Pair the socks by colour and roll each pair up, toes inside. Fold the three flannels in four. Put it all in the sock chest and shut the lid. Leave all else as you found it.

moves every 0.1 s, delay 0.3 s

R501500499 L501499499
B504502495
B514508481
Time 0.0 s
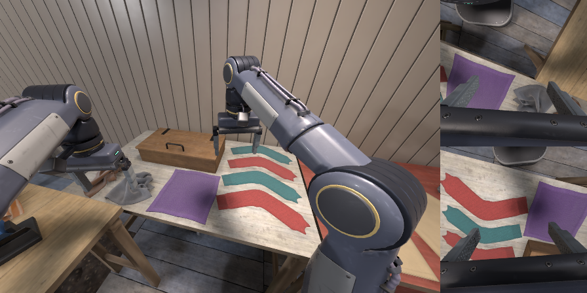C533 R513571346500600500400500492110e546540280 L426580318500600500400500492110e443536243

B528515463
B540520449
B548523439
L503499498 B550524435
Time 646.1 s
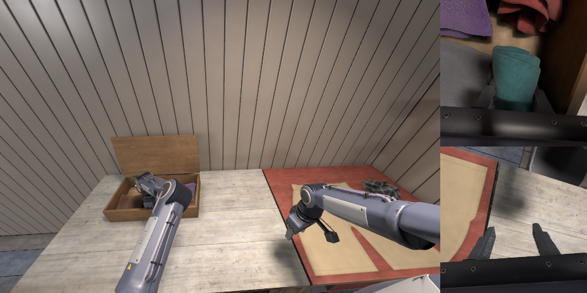C533 R572650321500600500409500459059e580542260 L409692375500600500508500400047e462602327

L499492501
L499494503500500500515
L499494504
L499493503500500500509
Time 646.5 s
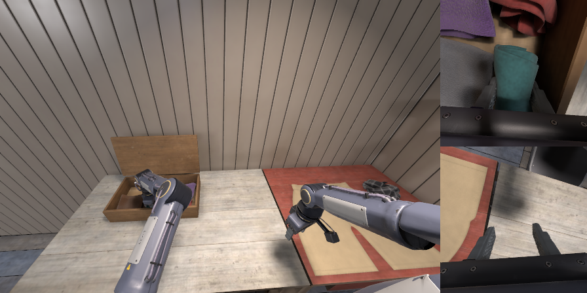C533 R572650321500600500409500459059e580542260 L409689376500600500508500400053e463600327

L499492504
L499491503500500500508
L500488504
L499486502
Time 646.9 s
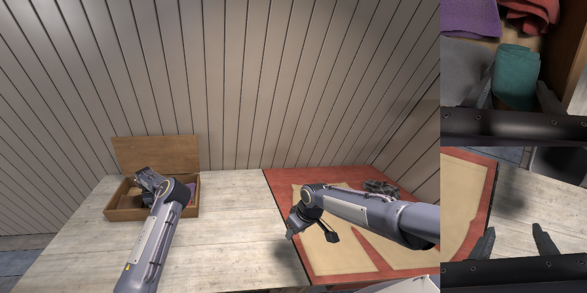C533 R572650321500600500409500459059e580541260 L409686378500600500508500400076e462599327

L501484501500501500500
L501482500e503495498
L502477499500501500500
L503474498500501500500
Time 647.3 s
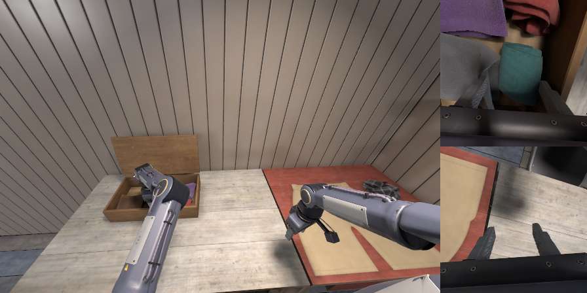C533 R572650321500600500409500459059e580541260 L409682380500600500508500400084e461597327

L504474497500502500500
L504475497
L502480496
L502485497
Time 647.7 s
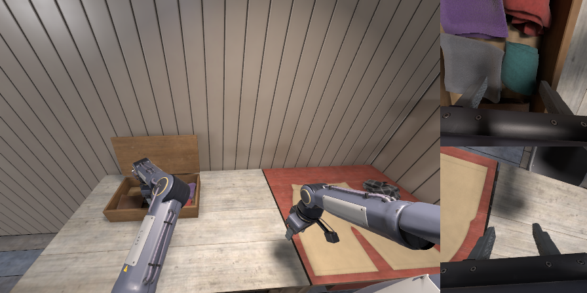C533 R572650321500600500409500459059e580542260 L410673379500600500506500400084e462593325

L501492498500501500500
L500496499
hold
hold
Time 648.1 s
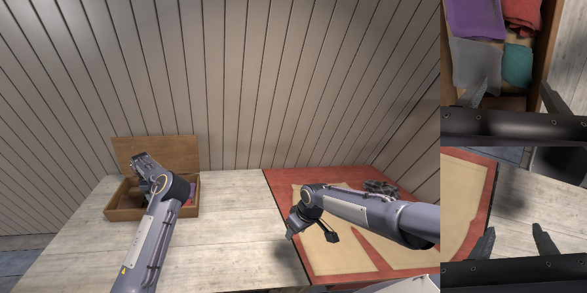C533 R572650321500600500409500459059e580542260 L411664379500600500505500400084e463588323

L507500502500499500492
L516500507500499500476e508507501
L526502512e512509501
L532504516500499500461e513510501
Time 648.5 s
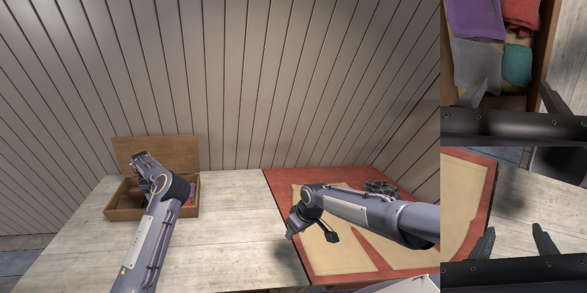C533 R572650321500600500409500459059e580542260 L411663379500600500504500400084e463587323

L534505517e512510501
L532506515500498499473e510511501
L528507512
L525509510501499500489
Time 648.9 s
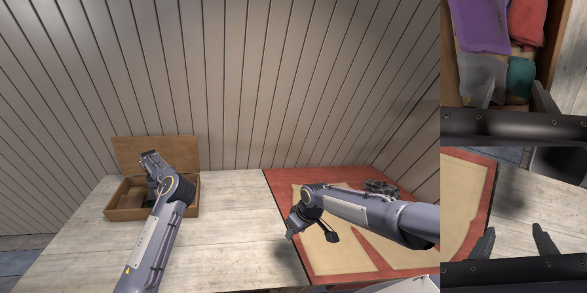C533 R572650321500600500409500459059e580542260 L421664384500600500505500400053e468590323

L523511509501499500500
L522513507500499500493
L520515506
L519518506500500500496
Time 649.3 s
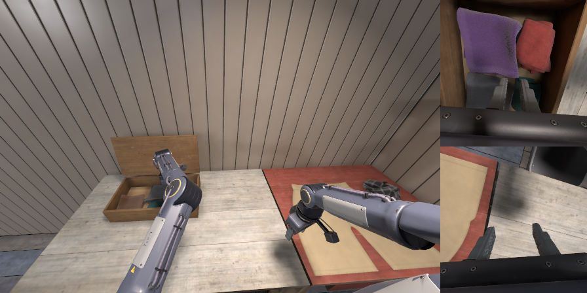C533 R572650321500600500409500459059e580542260 L433668390500600500507500400019e472594323

L515518505
L511519503
L506517501
L502516499e502513502
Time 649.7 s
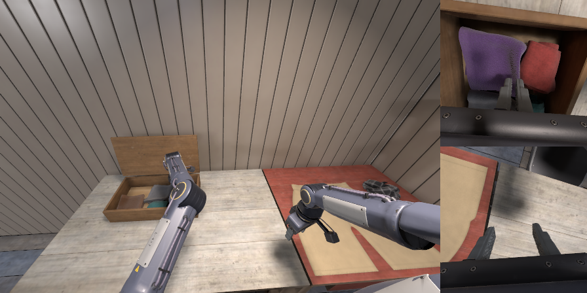C533 R572650321500600500409500459059e580542260 L442675393500600499508499400005e475599324

L500514499
L500514499
L500512499
L499512498
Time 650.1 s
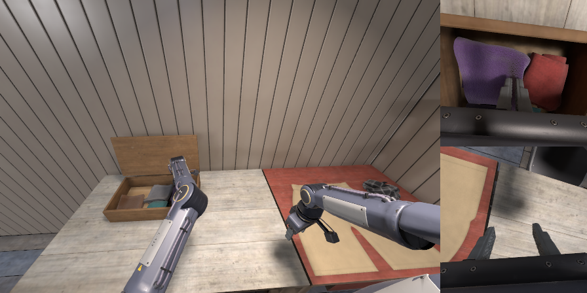C533 R572650321500600500409500459059e580542260 L446682394500600499508499400005e476604324

L499511499
L499509499
L500506499
L500504499
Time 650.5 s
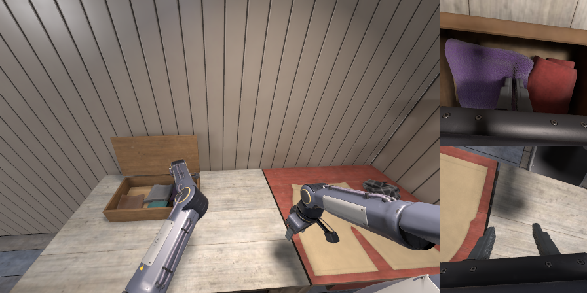C533 R572650321500600500409500459059e579541260 L446688394500600499508500400005e476607325

hold
hold
hold
hold
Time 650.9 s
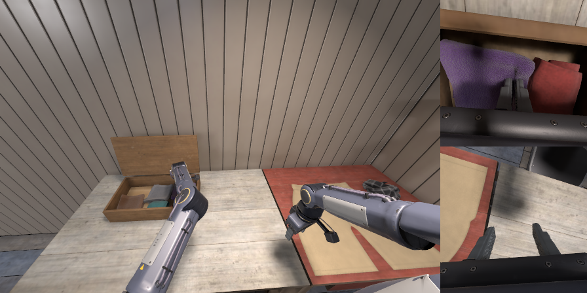C533 R572650321500600500409500459059e579542260 L446691394500600500508500400005e476609325

L499499499
L499496499501501499503
L499490499
L500485499500500500504
L499481499500500500500
L498479499501501500512
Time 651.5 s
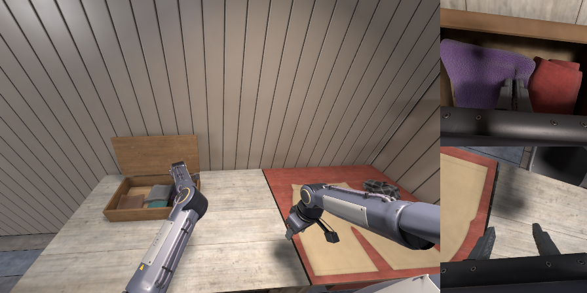C533 R572650321500600500409500459059e580542260 L446690394500600500508500400005e475608325

L498476499503501500500e505488496
L498474500505500500511
L497471500506500500500
L495468499508500501508
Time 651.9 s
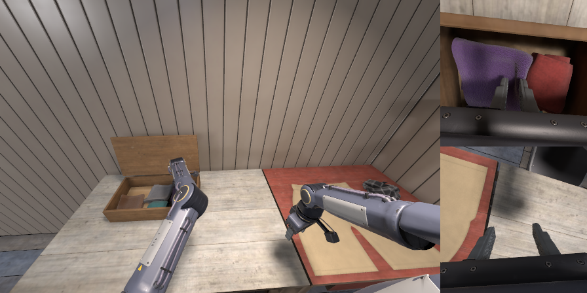C533 R572650321500600500409500459059e580541260 L446682394500600501507501400017e476604324

L494469498508500501500
L495470498507500500503
L495477499504500500500
L496483499503500500500e503493496
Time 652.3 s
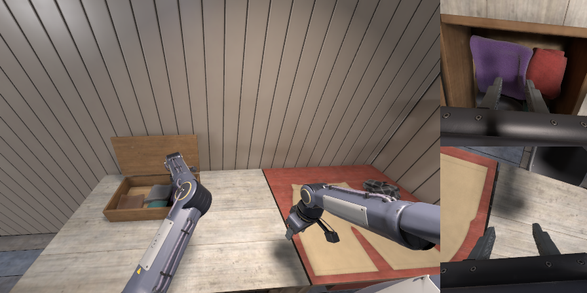C533 R572650321500600500409500459059e579541260 L444670394500599511507511401037e479595321

L498491499
hold
hold
hold
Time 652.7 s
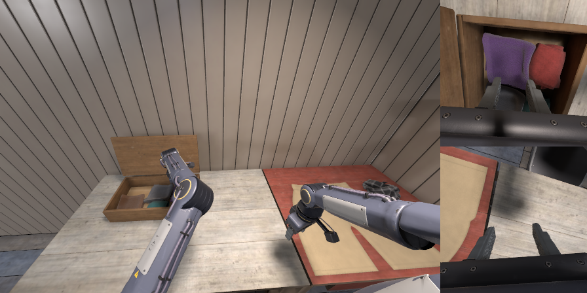C533 R572650321500600500409500459059e580542260 L443661394500598518507518402040e481588317

hold
L499499499
L497497500501499501500e495494500
L494494503502498501500e488487499
L492490506503498501500e483482498
L491485510504499501500e477478497
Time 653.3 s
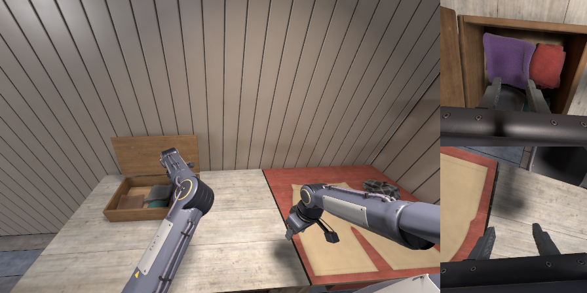C533 R572650321500600500409500459059e580542260 L443661394499598517507517402040e481588317

L492477515507499501500e472473495
L492469520510499502500e468471492
L493458525513500502500e466469489
L494449527516501502500e466470486
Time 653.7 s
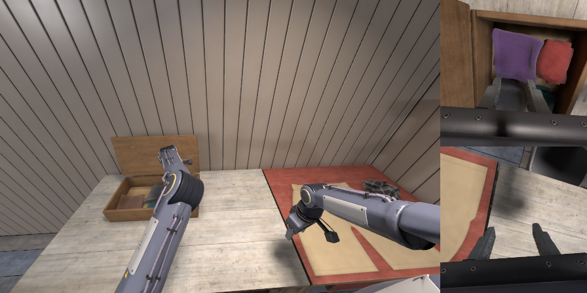C533 R572650321500600500409500459059e579541260 L440656398497597522509522403040e475581316

L495440529519501502500e467472483
L496434528521501501500e469475482
L496431524521501501500e472478482
L497434519519501501500e476481483
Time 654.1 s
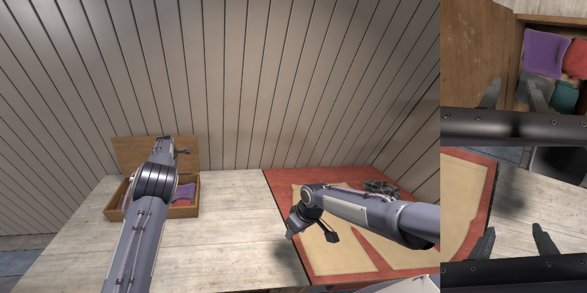C533 R572650321500600500409500459059e580541260 L437638409495591541508542409040e461568311

L497444513516501501500e481486486
L498459508512501500500e487491490
L498475504507501500500e493496495
Le497499499
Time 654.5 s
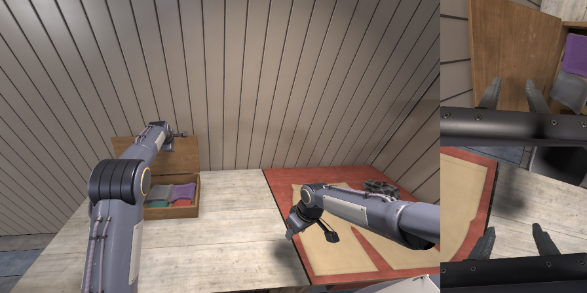C533 R572650321500600500409500459059e580542260 L436610419494575565506566425040e449558304

hold
hold
hold
hold
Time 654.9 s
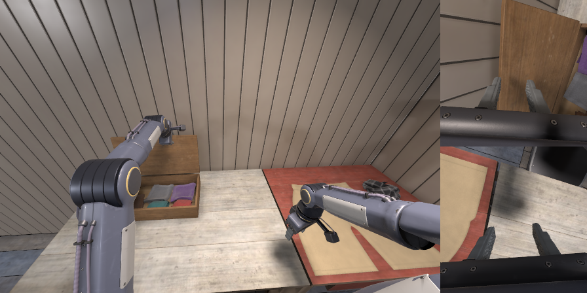C533 R572650321500600500409500459059e580542260 L435601421495570572505572431040e445555301

hold
L500499498
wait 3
L500503502500499500508
L500507506500499500525
L499511511
L498513513500500500537
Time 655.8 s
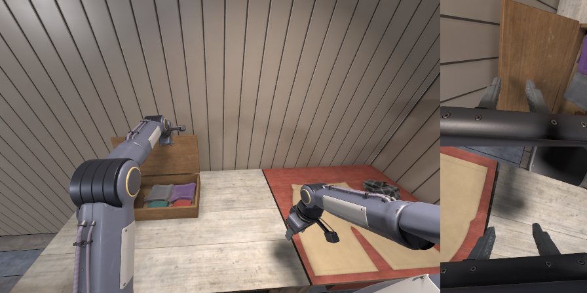C533 R572650321500600500409500459059e580542260 L436602421495570572505572431040e445555300

L498515514
L498514514501500500510
L498513513
L498513513
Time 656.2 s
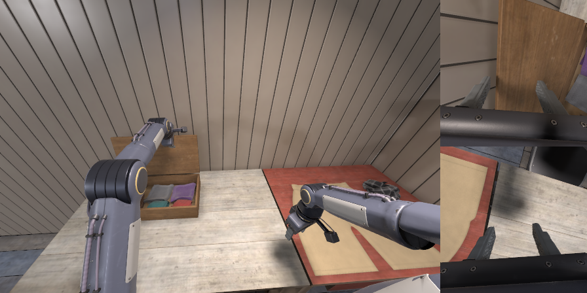C533 R572650321500600500409500459059e580542260 L435607426494570571505572430080e446559305

L499513513
L499512513
L499511511
L498509508500500500495
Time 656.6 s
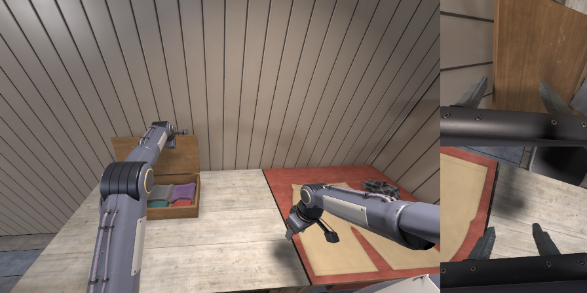C533 R572650321500600500409500459059e580542260 L435613432494569572505572431083e446566311

L499505505
hold
L500499500
hold
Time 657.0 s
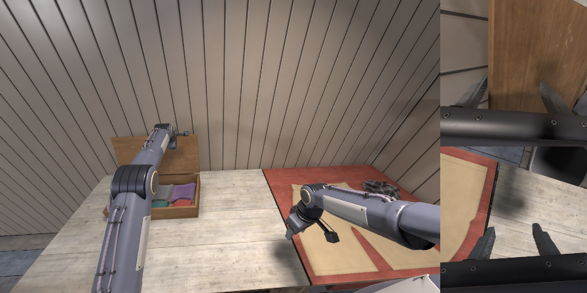C533 R572650321500600500409500459059e580542260 L434618437494570572505572431083e446573316

L499500498500500500494
L499500498
hold
hold
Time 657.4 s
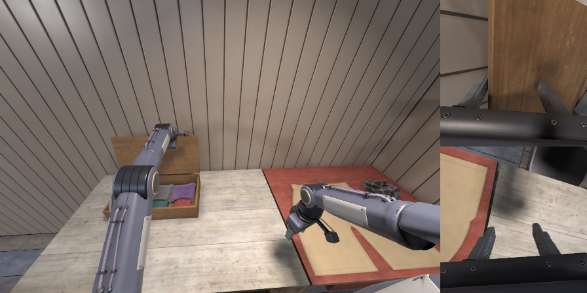C533 R572650321500600500409500459059e580541260 L434618437494570571505572430074e445574317

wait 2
L500499497
L500498494
L501497489501500499500
L501498485
L501499483
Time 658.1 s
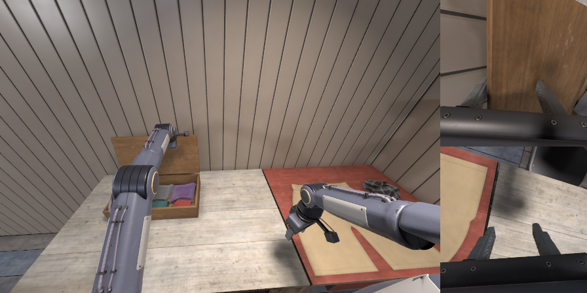C533 R572650321500600500409500459059e580542260 L434618437494570571505572430072e445574317

L501500482
L501500482500501500500
L501500481501501500500
L501500480501500500500
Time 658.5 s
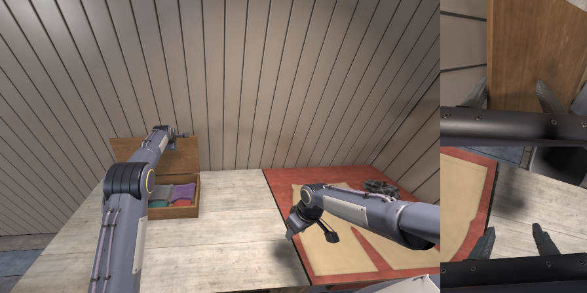C533 R572650321500600500409500459059e580542260 L435617432495569572506572431073e446567312

L501500479501500500500
L501500478501500500500
L501500476502500500500
L502502476
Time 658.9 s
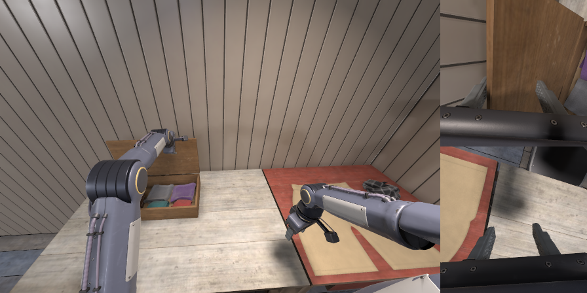C533 R572650321500600500409500459059e580542260 L435617425495568573505573432073e445560305

L502504477501500500500
L501506477
L500507477501500500500
L501506478
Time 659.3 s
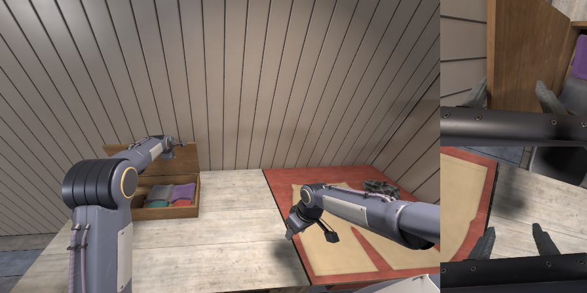C533 R572650321500600500409500459059e580542261 L436618415495566575505575434072e445553297

L501507478502500500500
L502508479
L502508479503499501500
L501509479503499501500
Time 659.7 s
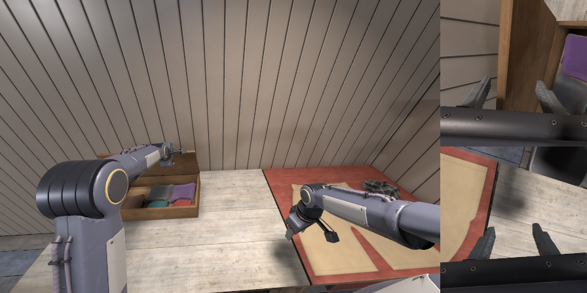C533 R572650321500600500409500459059e580542261 L437621406495565576505576435072e445548291

L501510480503500500500
L501510481503500500500
L501511481504500500500
L502512481505500500500
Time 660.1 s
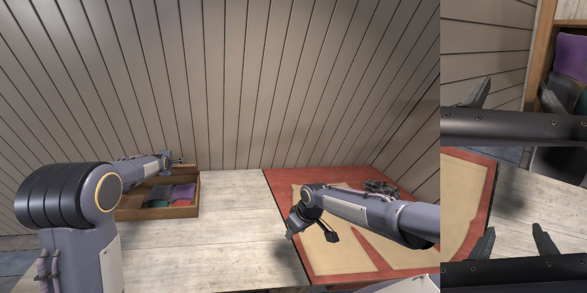C533 R572650321500600500409500459059e580542261 L437625397494562578505578438073e446545286

L501512481505500500500
L501513482505500500500
L501513483504500500500
L501514484504500500500
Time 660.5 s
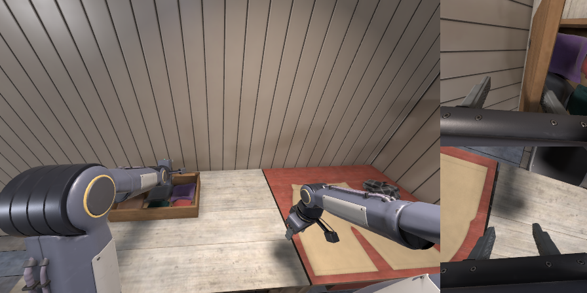C533 R572650321500600500409500459059e580542261 L438630390494558581505582442073e446544283

L501515484505500500500e503504507
L501516484505500500500
L501516485505500501500
L501516486
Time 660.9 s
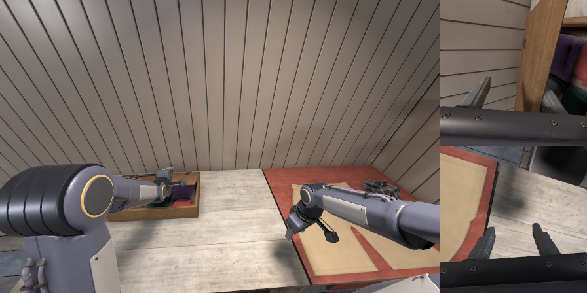C533 R572650321500600500409500459059e580542261 L439636383494552585504585448073e445544284

L500516487502500500500
L500515488502500500500
L501514489502500500500
L501512490
